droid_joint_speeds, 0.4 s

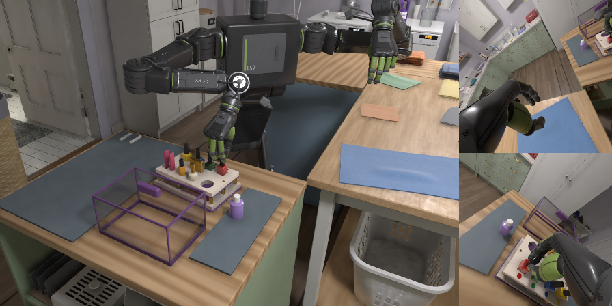R joints 83 50 -93 128 50 -107 121, 424 -236 122, 1 -1 -100, 68 -73 1, 5, tips 16 36 124, 24 55 126, 6 58 125, -10 43 57, -22 41 52. L joints 78 68 -41 124 89 -91 29, 400 250 324, 1 0 -100, -91 42 -1, 32, tips 15 -23 124, 24 -70 125, 7 -70 125, -10 -41 66, -21 -39 60. Torso joints 468. Base. Camera 1366 -479 698, -83 23 -50, 26 96 1

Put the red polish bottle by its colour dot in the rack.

[-0.03, 0.00, -0.01, -0.01, -0.04, 0.02, 0.00, 1.00, -0.002, 0.003, 0.000, 0.000, 0.000, 0.000, 0.000, 0.000, 0.000, 0.000, 0.000, 0.000, 0.000, 0.000, 0.000, 0.00, 0.00, 0.00, 0.00, 0.00, 0.00, 0.00, 0.66, 0.000, 0.000, 0.000, 0.000, 0.000, 0.000, 0.000, 0.000, 0.000, 0.000, 0.000, 0.000, 0.000, 0.000, 0.000, 0.000, 0.000, 0.000, 0.000]
